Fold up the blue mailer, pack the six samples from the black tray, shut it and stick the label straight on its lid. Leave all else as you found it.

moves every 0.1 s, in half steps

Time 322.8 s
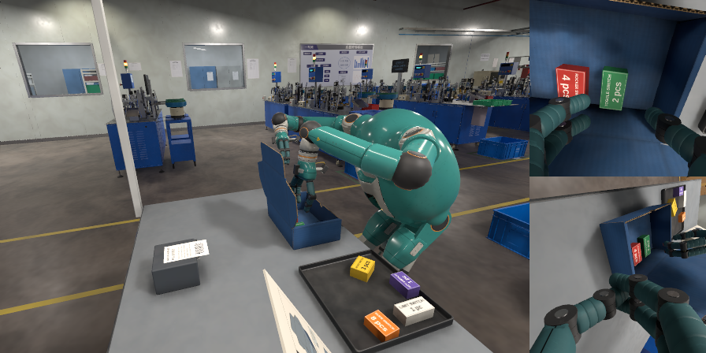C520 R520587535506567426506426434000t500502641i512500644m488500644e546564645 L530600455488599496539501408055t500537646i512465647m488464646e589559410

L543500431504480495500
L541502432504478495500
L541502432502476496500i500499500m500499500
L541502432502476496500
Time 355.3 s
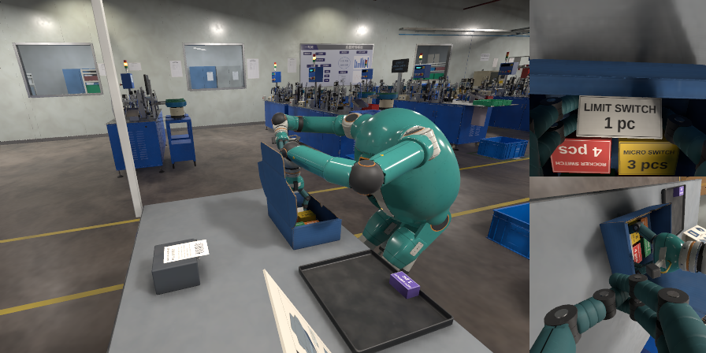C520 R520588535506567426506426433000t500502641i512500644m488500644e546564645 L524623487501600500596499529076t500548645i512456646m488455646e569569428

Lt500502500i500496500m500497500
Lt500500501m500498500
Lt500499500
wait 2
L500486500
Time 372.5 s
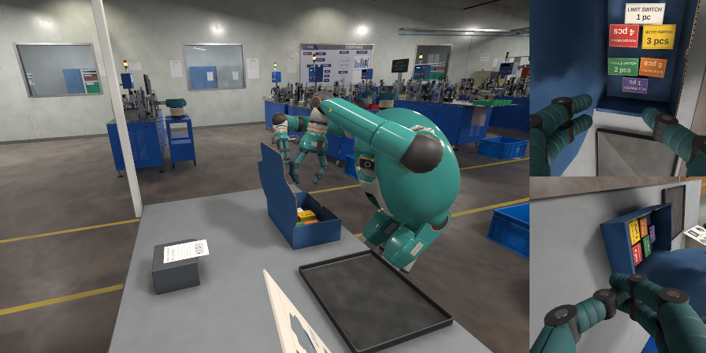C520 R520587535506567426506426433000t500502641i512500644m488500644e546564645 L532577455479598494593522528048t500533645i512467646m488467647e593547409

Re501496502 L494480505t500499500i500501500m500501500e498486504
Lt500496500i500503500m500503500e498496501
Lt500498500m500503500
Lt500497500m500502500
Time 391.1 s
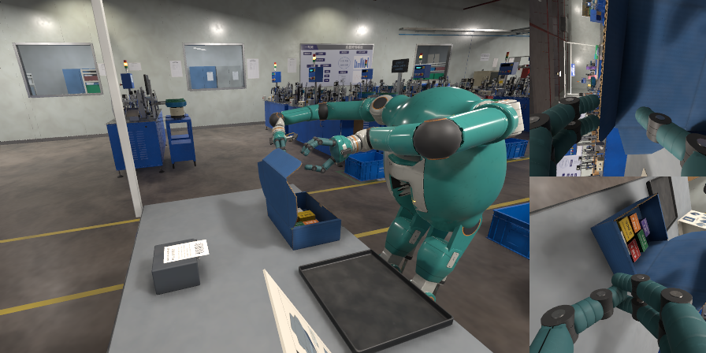C520 R518586534508564424483426435000t500500641i512503644m488503645e576544620 L535564461406523475520597513036t500527645i512474647m488474647e598538403

R490494493496518475500t500485504i500512502m500511501 L534498472526508485500
R488494494498520477500t500489504i500507502m500507501 L522498469526508485500
R487494492499520476500t500492501i500507501m500507500 L515498466526508485500
R487494492499518476500 L512500466528508484500
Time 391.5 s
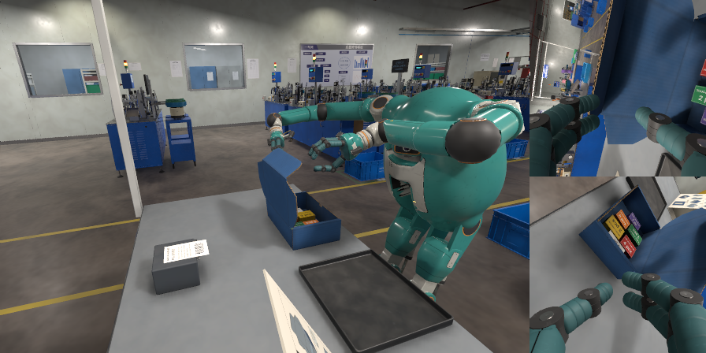C520 R515585533508561422461430441011t500485645i512513647m488513646e574545618 L540564454408537487531590531036t500527645i512474647m488474647e608537390

R487494490498518477500t500495500i500505500m500505500 L511500464528510484500
R487496490498518477500t500496500i500504500m500504500 L511502462526510485500e574480445
R487494490498518477500t500496500i500504500m500504500 L513502460526510485500e575476449
R487492490498518477500t500496500i500504500m500504500 L511502462526510485500e577478455
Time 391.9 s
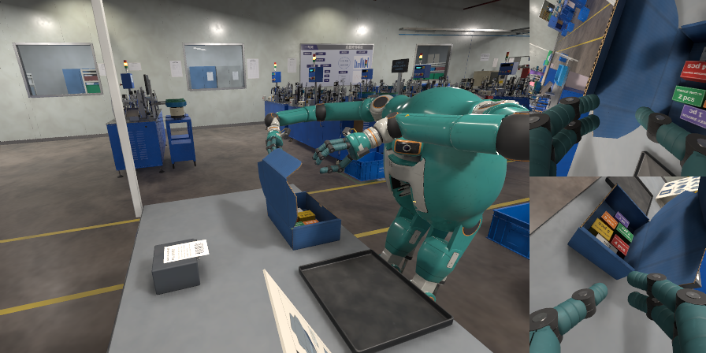C520 R512584530508559420441438448020t500480645i512518647m488518646e572545616 L543565446412548502544578545036t500527645i512474647m488474647e623532379

R487496490498520474500 L510506460528508484500e576482461
R485488486498520477500t500497500i500504500m500504500 L507498460528508487500e576474468
R486498488499518476500 L509506461528510484500
R483494488498518477500t500496500i500504500m500504500 L509504461526510485500
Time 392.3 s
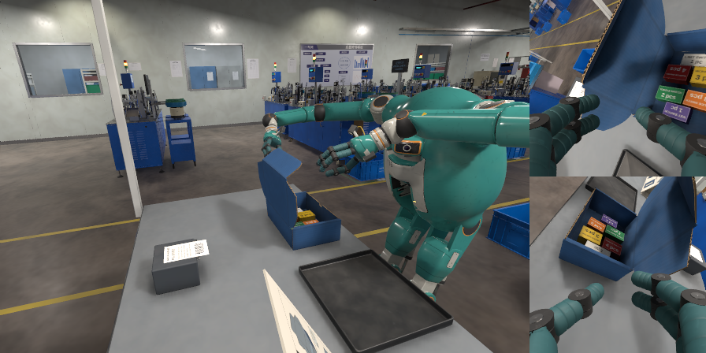C520 R509582528507556418424450459028t500477645i512522647m488522646e570545614 L545566438419556518555562556036t500527645i512474647m488474647e639528372

R485494486496518475500t500497500 L507506460526510485500
R485494486496518475500t500496500i500503500m500504500 L505506459528510484500
R485494486498518477500 L499506456528510484500
R485494486498520477500i500502500 L493508450526508485500
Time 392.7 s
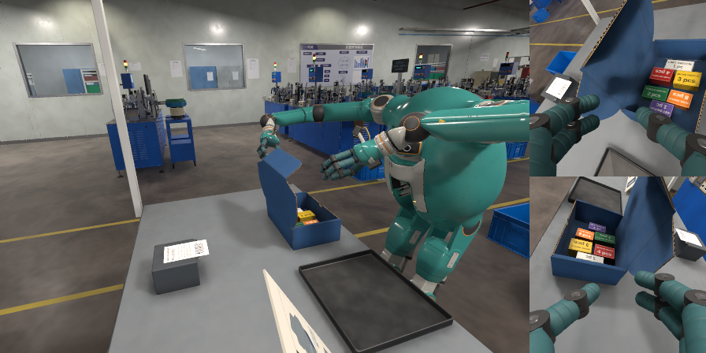C520 R506580525506553416411464471035t500473645i512525647m488526646e568546611 L545567429427559535565543563036t500527645i512474647m488474647e650524369

R484492485498520477500 L487512450526508485500
R484492485499518476500 L483514450528508484500e502528496
R483494480499518476500 L480516453528510484500
R485492476498518477500 L477516460528510487500
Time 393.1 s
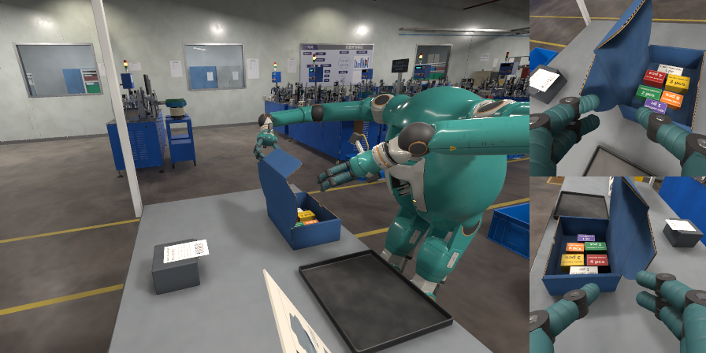C520 R502579521504551414403481484036t500473645i512526647m488526646e566545608 L542570419437558551573522565036t500527645i512474647m488474647e651528369

R485498476498520477500 L472518469528510487500
R482492476498520477500e488492487 L466516475526510485500
R481492474498518477500e485490484 L456518481526508485500
R484494475498518477500 L449522485523508488500
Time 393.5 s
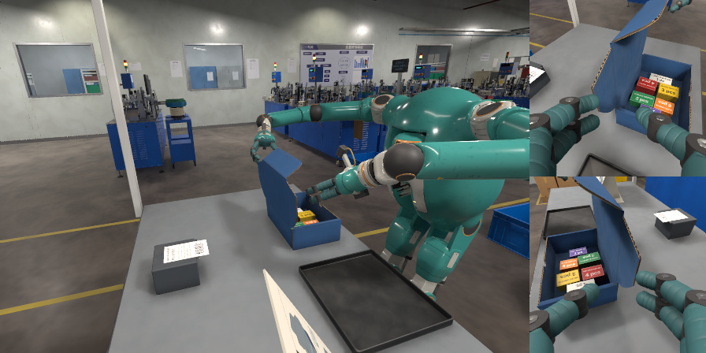C520 R498577515500550413400498499036t500473645i512526647m488526646e563544604 L534574414446552566578500563036t500527645i512474647m488474647e641539370

R486492481498514481500 L454516492518506491500
R490496487499510488500 L466514498512504493500
R495498494500506493500 L480508500
hold
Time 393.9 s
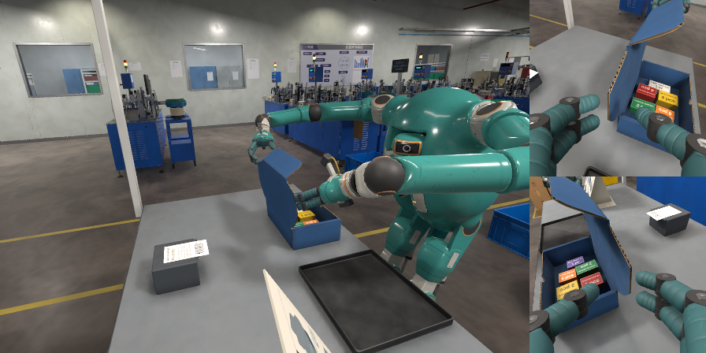C520 R496577513499549413400507505036t500473645i512526647m488526646e561544602 L528576413451549572580493560036t500527645i512474647m488474647e631545375

hold
hold
hold
hold
R500504493t500501500i500499500m500499500 L497504502
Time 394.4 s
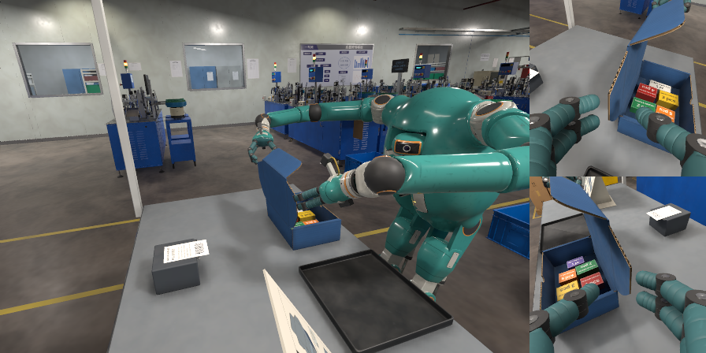C520 R496577513499549413400507505036t500473645i512526647m488526646e561544602 L527576413450549572580493560036t500527645i512474647m488474647e631545375

R498506487500498500500t500501500m500501500 L493506508502498499500m500501500
R496510481500498497500t500504499i500497499m500498500 L488510514500498497500t500496499i500503499m500503499
R495512476t500502500i500498500 L484514519500498497500t500498500i500502500m500502500
R496516471500498497500t500504499i500497499 L483516520500498497500t500496499i500503499m500503499e481500512
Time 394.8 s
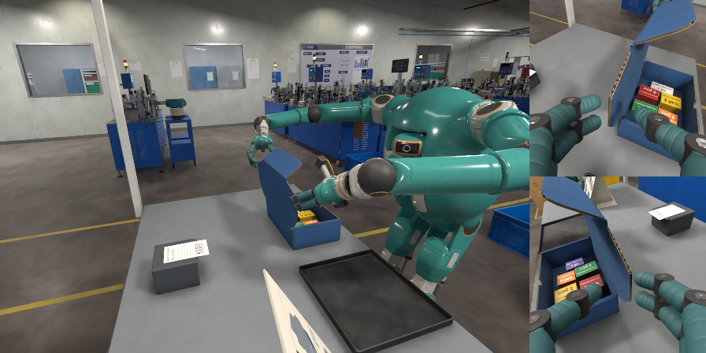C520 R496579508501549413400508504032t500475645i512524646m488525646e559545599 L525579417450549571579491561032t500524645i512476646m488476646e629546376

R496514471t500500501i500499500m500498500 L483518520500500497500t500500501i500501500m500501500
R495512469500500497500t500503500i500498500m500498500 L482514519500500497500t500497500i500502500m500502500
R494518472502500496500t500499501i500500501 L484520519500498497500t500501501i500501501m500500501
R496510478 L486510515500498497500t500497499i500501500m500502500
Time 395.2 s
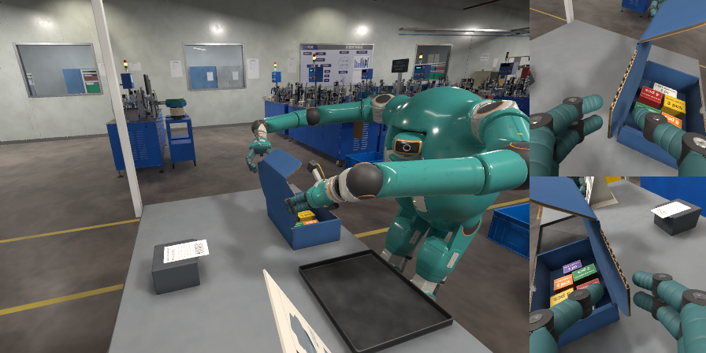C520 R495582502503550413401511503029t500477645i512523647m488523646e557547592 L521582421451550571578489562029t500523645i512477646m488477647e625547379

R499506486t500499500 L491508512t500501500m500499500
R498504494500500500500
L500502503i500499500m500499500
hold
hold
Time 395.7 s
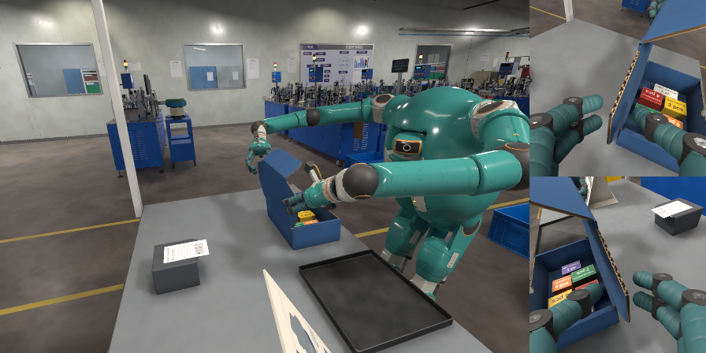C520 R494583501503550413401511503030t500476645i512523647m488523646e556548590 L520583422451550571578489562030t500524645i512477646m488477646e623548379

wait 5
Rt500505500i500494499m500496500 Lt500496500i500504500m500505500
hold
Rt500505500i500494500 Lt500496500
Rt500505500i500495500m500496500 Lt500496500i500504500m500505500
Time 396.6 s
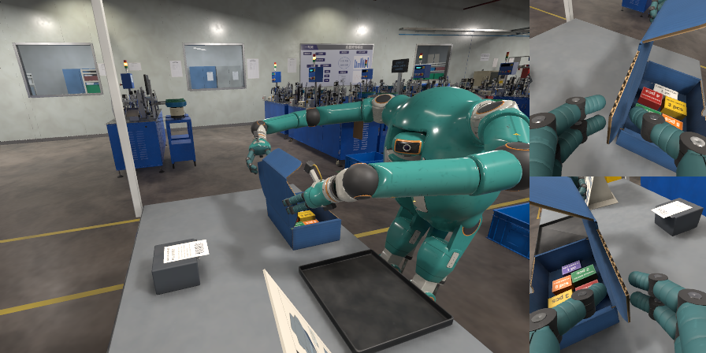C520 R494583501503550413401511503021t500481645i512518646m488519646e556548590 L520583422451550571578489562022t500520645i512480646m488481646e623548379

Rt500505500i500496500m500496500 Lt500496500i500504500m500505500
Rt500505500i500495500 Lt500496500i500504500
Rt500505500i500495500m500496500 Lt500496500i500504500m500505500
Rt500505500i500495500m500496500 Lt500496500i500504500m500505500
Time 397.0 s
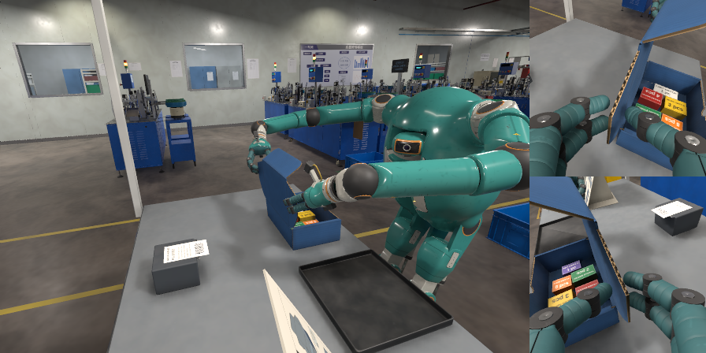C520 R494583501503550413401511503011t500486645i512513647m488516646e556548590 L520583422451550571578489562013t500515645i512484646m488486646e623548379

Rt500505500i500495500m500496500 Lt500496500i500504500m500505500
Rt500505500i500495500m500496500 Lt500496500i500504500m500505500
Rt500505500i500495500m500496500 Lt500496500i500504500m500501500
Rt500501500i500498500m500501500 Lt500496501i500504501
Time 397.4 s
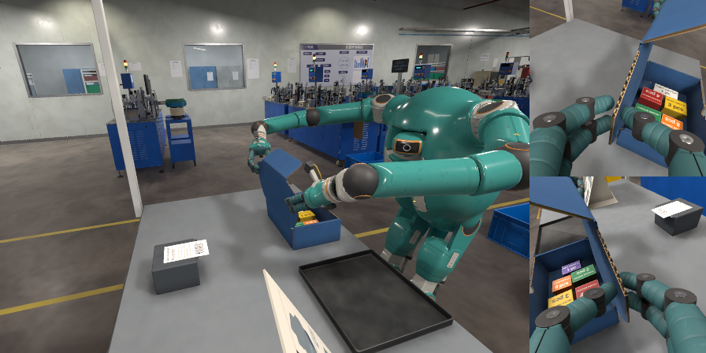C520 R494583501503550413401511503002t500491646i512508647m488512647e556548590 L520583422451550571578489562005t500511645i512489646m488490647e623548379

Rt500506497i500496498m500495498 Lt500501500i500504500
R500500500t500513493i500490495m500489496 Li500505500
Rt500518490i500486493m500485494 Lt500496499i500502499m500504499
Lt500488496i500506497m500509497
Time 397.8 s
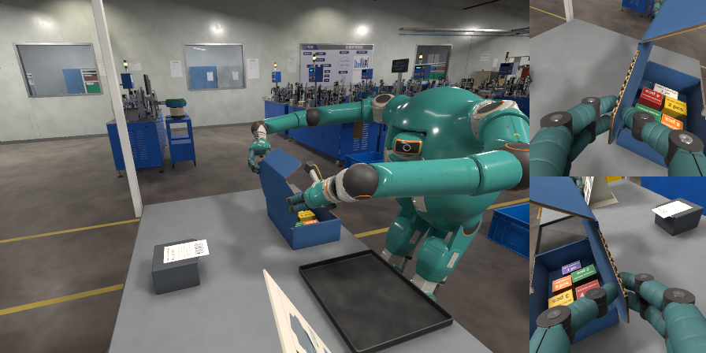C520 R494583500503550413401511503000t500493645i512506646m488511646e556548590 L520583422451550571578489562003t500511645i512493647m488489647e623548379

Rt500517491m500486494 Lt500481492i500511494m500514494
Lt500481490i500513493m500516492
Li500514493m500517492
hold
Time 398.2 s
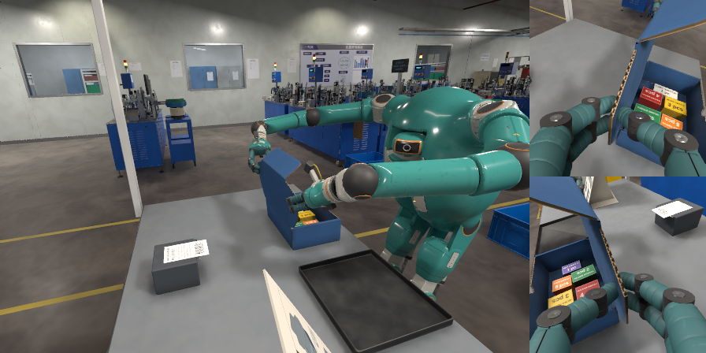C520 R494583500503550413401511503000t500493645i512506646m488510646e556548590 L520583422451550571578489561000t500507645i512494646m488490647e623548379

Lm500516493
Li500513494
hold
R501498502500502500500 L502500499500496500500
R504498502502506499500 L503500500500492500500
R510498503503512500500 L507498502497486500500
R514498502504520502500 L511498504494480499500
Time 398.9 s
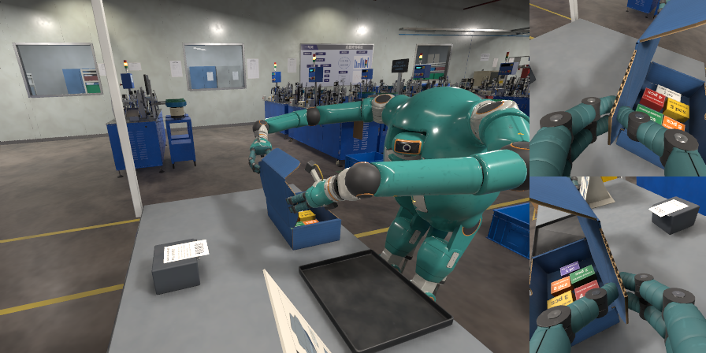C520 R495582501499551414401511508000t500493645i512506646m488510646e557547593 L521583422447551568575489566000t500507645i512494646m488490647e626547378

R516498501504524502500 L512496506494478499500
R517498500504524502500 L512496509496476501500
R516498498504524502500 L513496510496476501500
R518498497504524502500e511454524 L511496512494476499500
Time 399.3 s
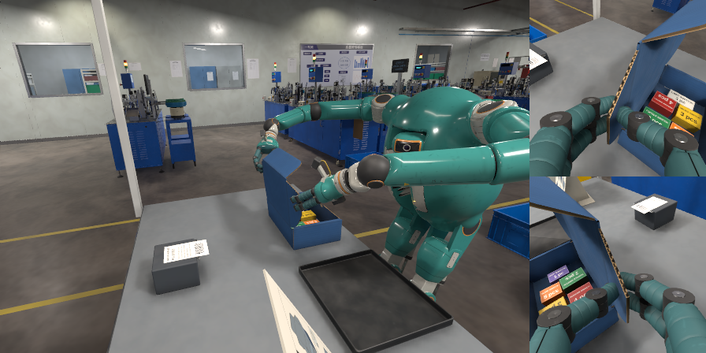C520 R498582501482554417404508526000t500494645i512506646m488511646e561541601 L523582423436553556562492578000t500506645i512494646m488489647e632540374

R519498496504524502500 L511498514496476498500e508436497
R521500494504524502500 L513498518497476500500t500484492m500518492e501424504
R520498493504520502500 L512496516496478501500e496424511
R517498492504516502500 L509498516497484500500
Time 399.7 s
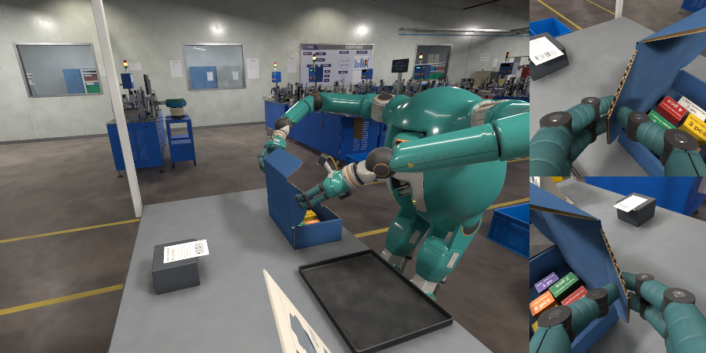C520 R501582501468555423410506542000t500494644i512507646m488511646e563528604 L526582425428555542547495588000t500506644i512493646m488489647e633526374

R514502492503514500500e497442482 L508500517499488498500
R514500492503512500500t500515492i500485493m500485493e497446480 L505500516499488498500e495488504
R516500491503510500500e498464484 L505500516497488500500e499508498
R514498489503510500500e500488493 L502496516497488500500
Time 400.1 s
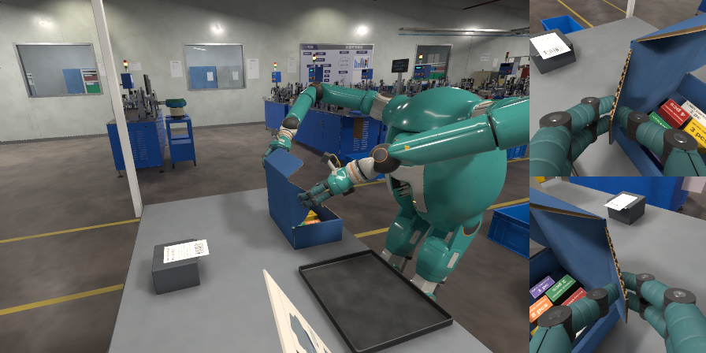C520 R504582500460556428414504551000t500494644i512507646m488510646e563518601 L527582427425556534539496592000t500506645i512493646m488491647e633522375

R513502488503512500500e498514501 L504500515497488500500
R512500489503514500500e498528507 L504498515497486500500
R513500488503516500500 L504500519497482500500
R516500488504520502500m500488494 L504500522497480500500i500515493m500515493
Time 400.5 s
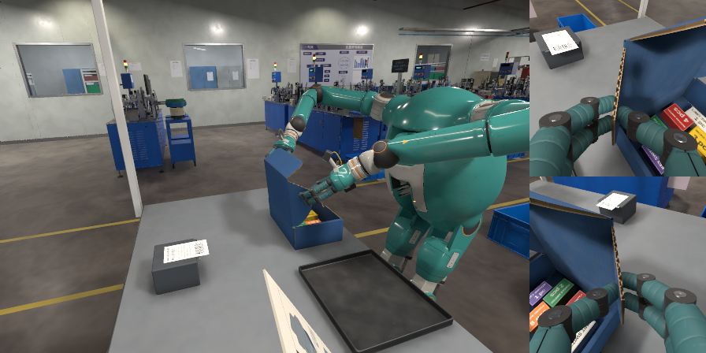C520 R507582499453557433420504560000t500494644i512508646m488509645e563523602 L529582430422557525528497596000t500506645i512492646m488491646e633527374

R518500484504524502500 L504500525496478498500
R518500481504524502500 L504500525496476498500e471528512
R517502482504524502500i500483492m500489495e483536478 L504500525496476498500e468538514
R517502482504524499500e481544474 L502500523499476498500e465542516
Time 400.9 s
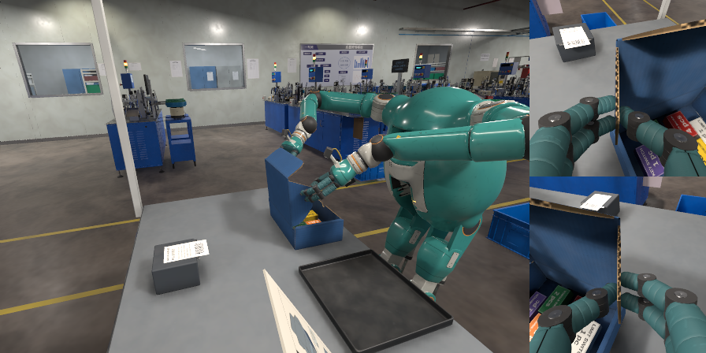C520 R510582497441558444432501573000t500494644i512509646m488508645e560529600 L530582434419558510511499599000t500507645i512492646m488492646e628533376

R516502481504524499500e482544469 L501502524499476498500e463544520
R516504481503522500500e481544464 L500502523497476500500e459546525
R513504480501524502500e482544459 L500502523497476500500t500483491i500517493m500512494e459548528
R513506480503524500500e482546456 L502504523499476498500e457550532
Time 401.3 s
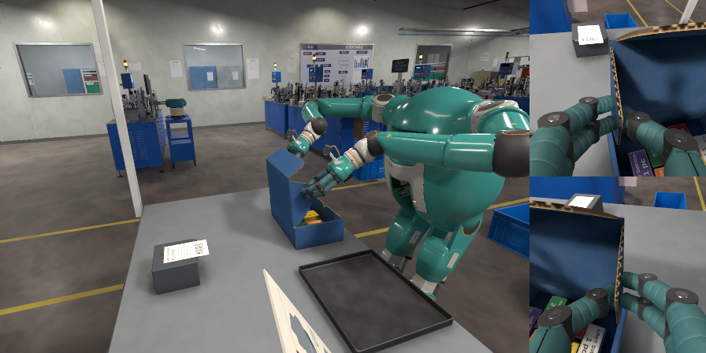C520 R513582494431558456447501584000t500494645i512509646m488508645e557538594 L530582438419558494493500600000t500507645i512491646m488493646e621543380

R510504483503518500500e486540461 L500504520499480498500e465540531
R508504487502512499500i500481492m500491497e490530470 L499504516499486498500e474530525
R504504492502506499500 Le484518515
R504504495502502499500
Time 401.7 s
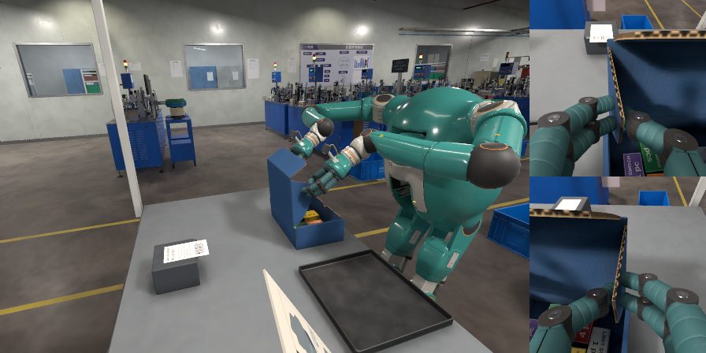C520 R514582492427558464456500590000t500494645i512510646m488508645e555544588 L530582440420558485481500598000t500507645i512491646m488493646e616549385

hold
hold
hold
R504506495501498502500t500514492i500484493m500493496 L501506504498502501500t500484491i500514494m500509495
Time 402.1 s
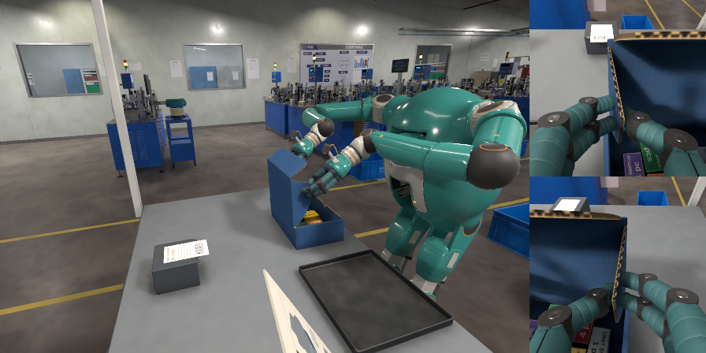C520 R514582492427558465457500590000t500494645i512510646m488508645e555544588 L531582440420558485481500598000t500507645i512491646m488493646e616549385

R508510497501498504500t500512494i500486494m500495497e504524499 L505508506498502504500t500486492i500512495m500507496e504524505
R512514499499498508500t500510495i500487495m500496498e508538504 L509512506496502508500t500488494i500511496m500506497e508536504
R513516500498498511500t500509496i500488496m500497499e509542506 L512516506496502511500t500490495i500510497m500505498e511540502
R516520501497498512500t500508496m500497499e509544506 L513518508496502511500e511542502
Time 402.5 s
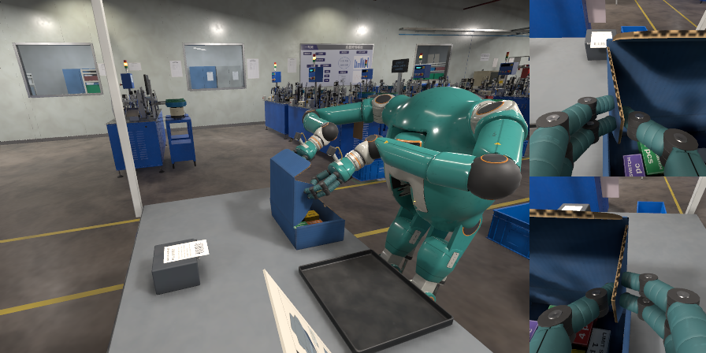C520 R517583493423551463456499590000t500493645i512510646m488508645e556550589 L533583441415551484481501598000t500507645i512490646m488492646e618555385

R516522501498498514500i500489496m500498499e511544504 L512520506496500511500t500491495i500509497m500505498e512542503
R514522502498500514500t500507496e512544503 L512520506494500512500t500492496m500504498e514542505
R513522500497500512500t500507497e512544503 L511520504494500512500e515542504
R513522500498498511500i500489497m500499500e514546505 L511520504496502511500m500504499e516542505
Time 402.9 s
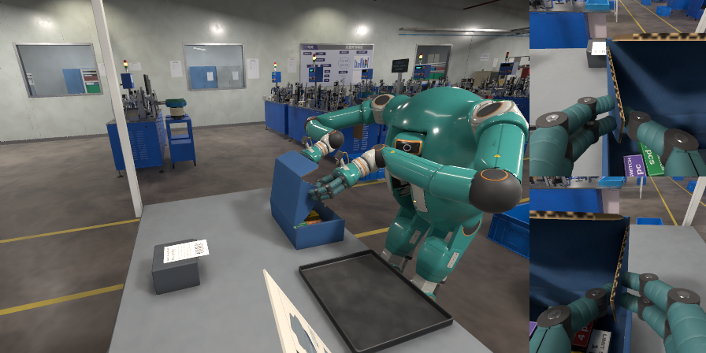C520 R520585493418541461456497590000t500493645i512510646m488508645e559559590 L536585442410541482481502598000t500507645i512490646m488492646e621563385

R512522503498498511500e516546505 L512520503496502511500m500503499e518542504
R512522503498500511500e518544504 L511520504494500512500e518542507
R511522504498500511500e518542504 L512520506494500512500i500508498e519542508
R510522503498500511500e521542504 L511520504494500509500e520540510
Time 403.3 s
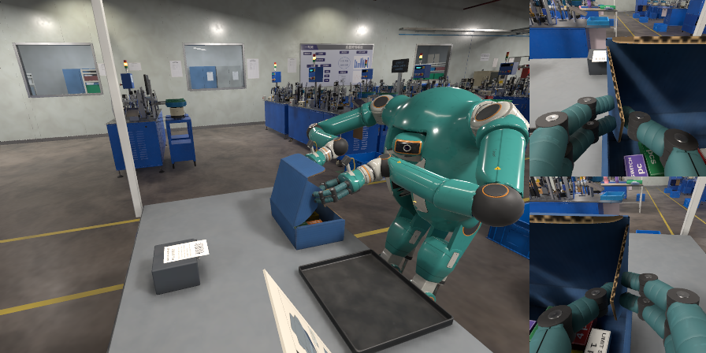C520 R523588494414532460456496590000t500493645i512510647m488509646e562568592 L539588443407531481481503598000t500507645i512490646m488492646e625572386

R511522502498500511500e521542504 L511520504496500508500e522540509
R511522502500500510500e522540503 L511518504496500508500t500492496e522538509
R510522503499500508500e524538505 L511520504496500508500e522536509
R510522503499500508500e525538506 L511520504496500508500e524534509
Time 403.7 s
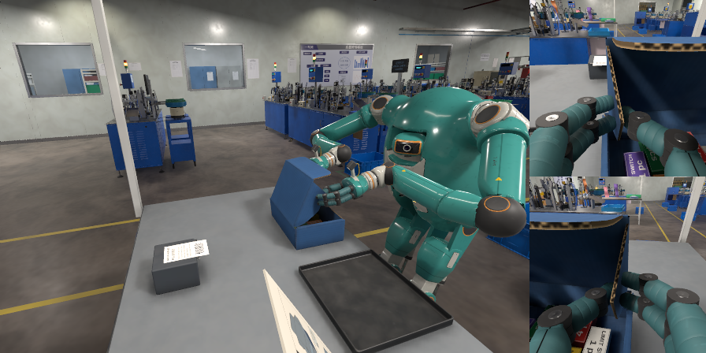C520 R526590495412523459457495590000t500493645i512510647m488509646e567576593 L542590444405523480481504598000t500507645i512490646m488492646e630579388

R510524503499500508500e526536505 L511520504496500508500e526534511
R510524503499500508500e525534504 L511520504496500508500e526534511
R510524503500500507500e524534505 L508520504496500505500e523532510
R510526503501500504500e525532504 L508520504497500502500e523530510
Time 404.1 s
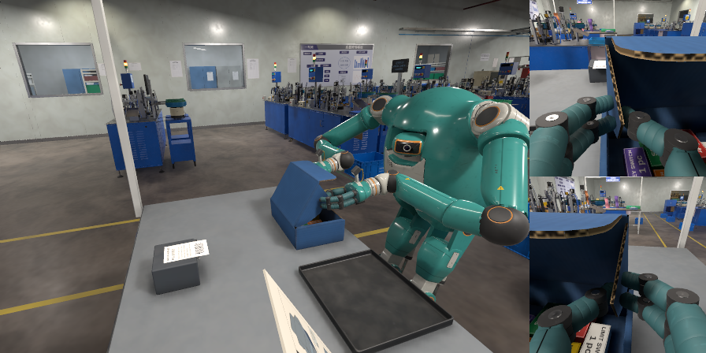C520 R528593496411517458457494590000t500493645i512510647m488509646e572583595 L544593445403517480481505598000t500507645i512489647m488492646e635586390

R507524502e525530504 L507520502497500502500e523528510
R507524502501500502500e524528502 L507520502498500504500e523526510
R507526502502500503500e524528502 L507522502497500502500e523526510
R504526502e524526502 L507522502e521524512
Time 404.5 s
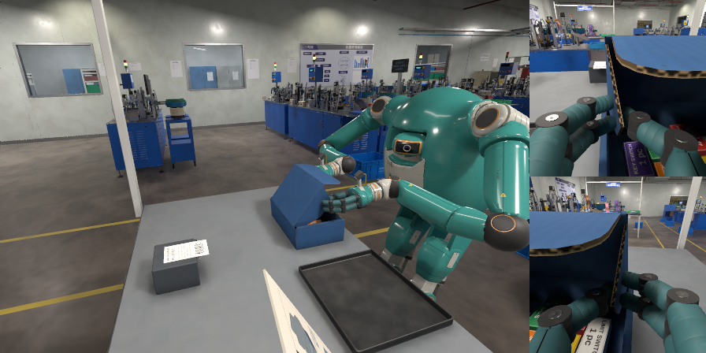C520 R530596497410514458457493590000t500493645i512510647m488509646e577589596 L546597445403513480481505598000t500507645i512489647m488492646e640592392

R504526502e524524502 L507522502499500498500e521522512
R506526501e523522500 L506522501e521522512
R504524502e523522500 L504522502e520520513
R503522500e523520500 L503518500e517518512
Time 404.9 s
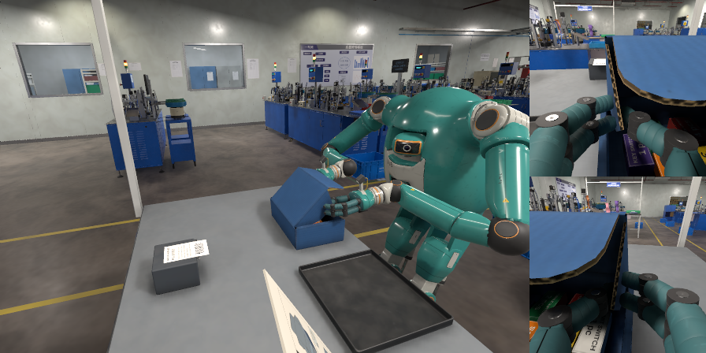C520 R532600497410514458457493590000t500493645i512510647m488509646e582593596 L548600446403513480481505598000t500507645i512489647m488492646e645596394

R500520500e519516498 L503514500e516516511
L500510500e510510507
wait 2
R497510500t500504498i500494498m500499500 Lt500496498i500505498m500501499
Rt500499500i500499500m500500501 Lt500500501i500501500m500500501
